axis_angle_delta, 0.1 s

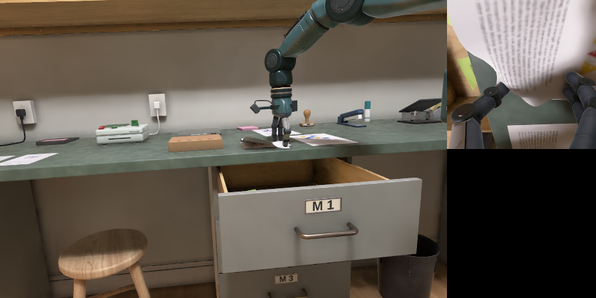R 556 296 200, -2 -2 -100, 100 0 -2, 59, tips 0 -20 122, 10 54 122, -10 54 122. Camera -228 532 336, 98 -8 -18, -9 -99 -5

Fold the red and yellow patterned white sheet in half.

position: -0.2 -0.1 -0.4; rotation: -0.17 0.98 0.03 0.9; gripper: 4.4; thumb: 0.0 0.0 0.0; index: 0.0 -1.8 0.1; middle: 0.0 -1.6 0.1
